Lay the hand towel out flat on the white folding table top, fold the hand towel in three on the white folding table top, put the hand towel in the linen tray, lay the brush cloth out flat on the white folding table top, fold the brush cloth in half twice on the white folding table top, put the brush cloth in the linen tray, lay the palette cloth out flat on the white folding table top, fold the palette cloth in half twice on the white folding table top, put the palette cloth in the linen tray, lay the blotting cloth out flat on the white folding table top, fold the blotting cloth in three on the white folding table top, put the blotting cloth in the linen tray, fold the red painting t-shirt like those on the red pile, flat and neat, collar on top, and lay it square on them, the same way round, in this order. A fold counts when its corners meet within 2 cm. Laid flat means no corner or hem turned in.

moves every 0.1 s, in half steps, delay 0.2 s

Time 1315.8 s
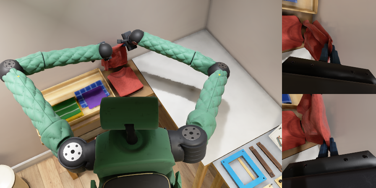C555 R458847589452573548464433565008e597823504 L431846574485573567464433565008e335774474

hold
hold
hold
hold
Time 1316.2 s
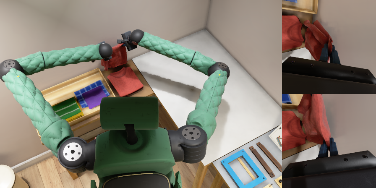C555 R458847589452573548464433565008e597823504 L431846574485573567464433565008e335774474

hold
hold
hold
hold
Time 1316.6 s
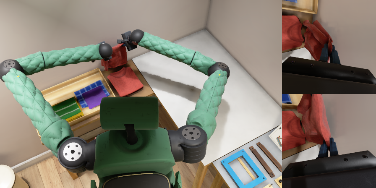C555 R458847589452573548464433565008e597823504 L431846574485573567464433565008e335774474

R499512498 L499512498
R499526498 L499524498
R501532498 L501532496
R505528494 L504528493
R507522488 L509524487
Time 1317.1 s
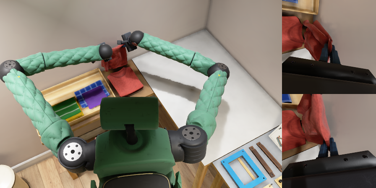C555 R458850589451573548464433565008e596824504 L431849573485573567464433565008e335775474

R509518483 L511518482
R514514477 L513516475
R517512472 L515512473e512510511
R516508470 L516508470
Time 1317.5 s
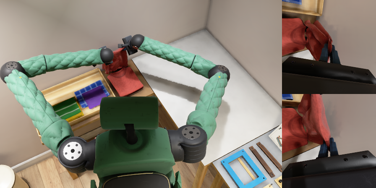C555 R459855587452573548464433565008e598827502 L432855572485573567464433565008e335779475

R517508468 L518506470
R517508468 L517508466
R517508468 L519506465501500502500
R519508465 L519506465
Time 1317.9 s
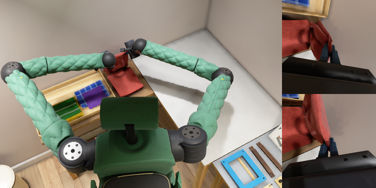C555 R463858581452573548464433565008e603829499 L435858566485573567464433565008e335780476

R519508465502500501500 L519508465
R519510465 L519510465502500501500e514510512
R519514465 L519512465
R518516463502498501500 L519514467
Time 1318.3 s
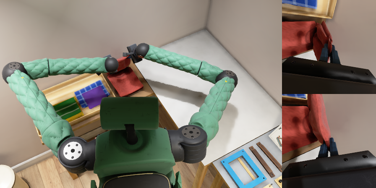C555 R466860574451573549464433565008e608831496 L439860559484572567464432564008e336781477

R519516465e520510484 L519516467502500501500
R517516468 L519516467
R514516471 L518516470
R509510483 L511510480
